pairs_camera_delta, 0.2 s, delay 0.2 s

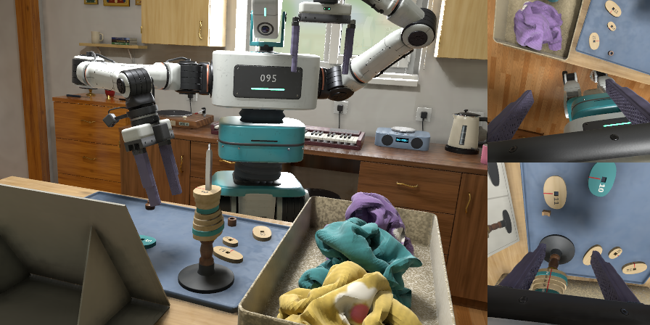R -178 73 1045, 24 96 13, 38 -21 90, 80. L 204 -251 1229, -4 97 25, -100 -2 -8, 128. Base. Camera 514, 4 -97 -25

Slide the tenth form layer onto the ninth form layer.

R: position x=-43 y=+44 z=+61 rotation rx=+0.1 ry=-0.1 rz=+0.0 grip=-4 | L: rotation rx=+0.0 ry=+0.0 rz=-0.1 | base forward=+0 left=+0 turn_left=+0.0
